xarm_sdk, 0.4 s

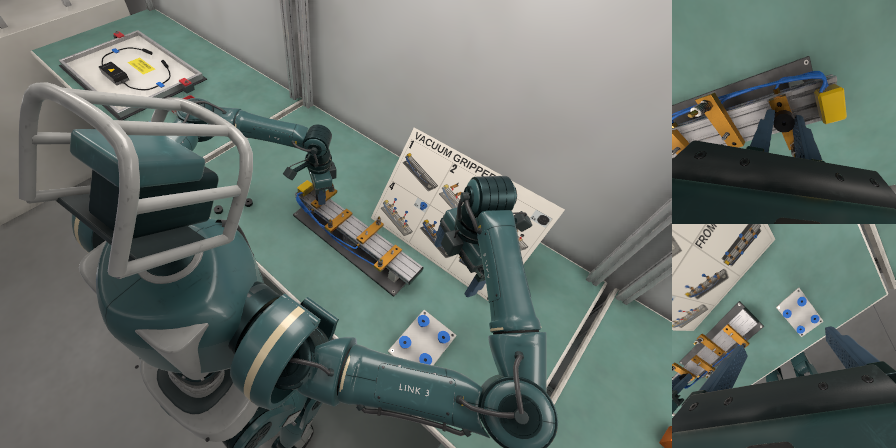R 386 -350 276, 0 0 -100, -55 -83 0, 110. L 488 81 95, 0 0 -100, 62 79 0, 27. Base. Camera -68 -392 923, 48 36 -80, 60 -80 0
right.set_servo_cartesian([386.4, -350.1, 276.2, -179.9, -0.2, -33.5])
right.set_gripper_position(850)
left.set_servo_cartesian([487.8, 80.6, 95.4, 179.9, 0.1, 141.7])
left.set_gripper_position(207)
base.move(0.0, 0.0, 0.0)

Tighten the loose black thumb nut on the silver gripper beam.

right.set_servo_cartesian([386.3, -350.1, 276.3, -179.9, -0.2, -33.5])
left.set_servo_cartesian([487.8, 80.6, 95.4, 179.9, 0.1, 135.3])
left.set_gripper_position(323)
